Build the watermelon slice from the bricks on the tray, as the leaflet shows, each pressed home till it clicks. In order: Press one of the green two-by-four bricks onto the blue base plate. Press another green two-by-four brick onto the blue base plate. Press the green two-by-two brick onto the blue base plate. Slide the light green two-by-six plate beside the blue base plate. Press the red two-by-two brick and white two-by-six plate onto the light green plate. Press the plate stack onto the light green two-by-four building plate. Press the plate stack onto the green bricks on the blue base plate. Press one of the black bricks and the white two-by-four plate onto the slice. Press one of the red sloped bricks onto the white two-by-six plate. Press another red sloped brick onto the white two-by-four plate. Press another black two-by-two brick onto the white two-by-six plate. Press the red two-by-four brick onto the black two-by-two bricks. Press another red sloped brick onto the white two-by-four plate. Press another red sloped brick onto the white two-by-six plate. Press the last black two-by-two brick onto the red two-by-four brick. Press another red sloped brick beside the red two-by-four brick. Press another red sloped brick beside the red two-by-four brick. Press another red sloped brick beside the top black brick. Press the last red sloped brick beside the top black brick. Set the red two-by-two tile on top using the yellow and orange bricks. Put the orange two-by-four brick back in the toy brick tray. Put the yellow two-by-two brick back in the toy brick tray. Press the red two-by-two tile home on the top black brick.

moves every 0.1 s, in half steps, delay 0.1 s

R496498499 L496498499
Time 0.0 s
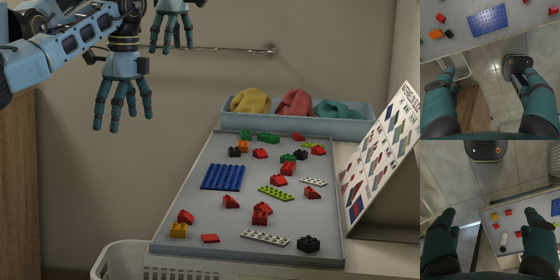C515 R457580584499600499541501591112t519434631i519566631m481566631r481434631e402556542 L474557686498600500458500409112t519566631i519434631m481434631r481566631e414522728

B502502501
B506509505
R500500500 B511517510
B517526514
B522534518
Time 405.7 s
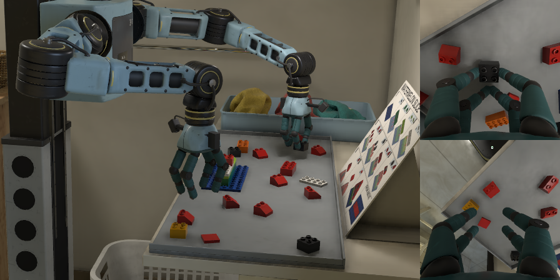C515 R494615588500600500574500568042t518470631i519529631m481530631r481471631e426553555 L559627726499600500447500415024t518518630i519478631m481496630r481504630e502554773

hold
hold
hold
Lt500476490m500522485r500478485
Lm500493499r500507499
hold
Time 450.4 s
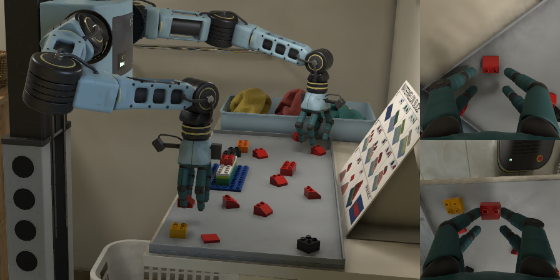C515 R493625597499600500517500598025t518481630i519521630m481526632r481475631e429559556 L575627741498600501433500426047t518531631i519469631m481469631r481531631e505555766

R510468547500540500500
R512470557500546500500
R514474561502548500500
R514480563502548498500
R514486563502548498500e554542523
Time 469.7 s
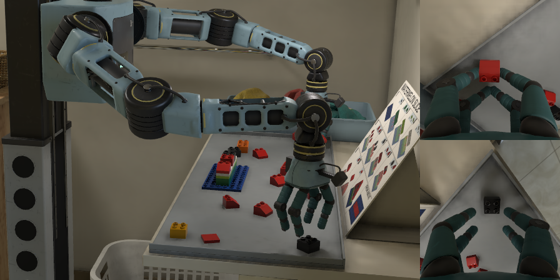C515 R547626571500600500423500436045t518469631i519531631m481531632r481469631e470574577 L574626741498600501433500426025t519520630i519479631m481496629r481506629e504554767

Lt500475490m500487503r500514503
Li500541475m500487503r500514503
Lm500487502r500513502
Lm500488501r500513500
Lm500489500r500511499
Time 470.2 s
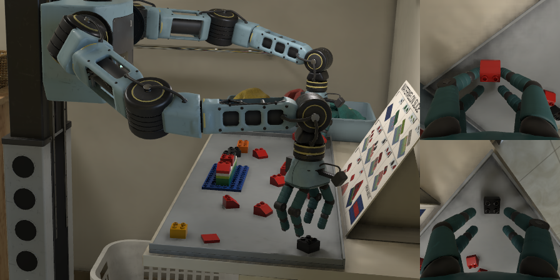C515 R547626571500600500423500436045t518469631i519531631m481531632r481469631e470574577 L574627741498600501433500426025t519521630i519480631m481480632r481524633e504554767

hold
hold
hold
hold
L493494495500492500500
L487486490500484500500
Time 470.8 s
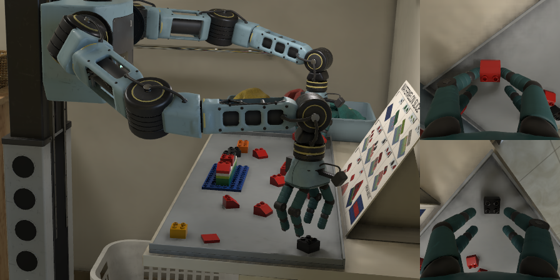C515 R547626571500600500423500436045t518469631i519531631m481531632r481469631e470574577 L574627741498600501433500426025t519521630i519480631m481469632r481535632e504554767

L478478483500470500500
L471472478500460500500
L464472470500454500500
L461472467500452500500
L455478462500450500500
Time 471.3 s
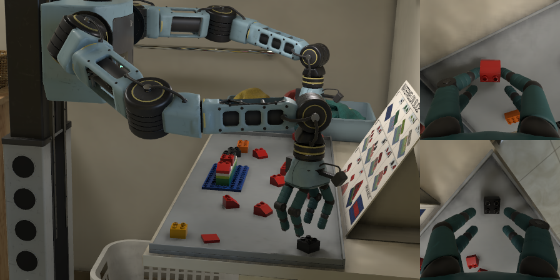C515 R547626571500600500423500436045t518469631i519531631m481531632r481469631e470574577 L570622737499600501450500414025t519521630i519480631m481469632r481535632e503551770

L448484456500450500500
L443488453500450500500
L443490451498450500500
L443490451498450500500
L443492451498450500500
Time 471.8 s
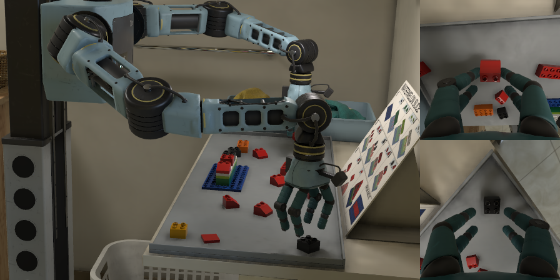C515 R547626571500600500423500436045t518469631i519531631m481531632r481469631e470574577 L559619728499600501484501401025t519521630i519480631m481469632r481535632e501548774

L443492453500450500500
L443492453500452500500e503488494
Re502492500 L443490453500452500500
L443490451498450502500
L441492451498450502500
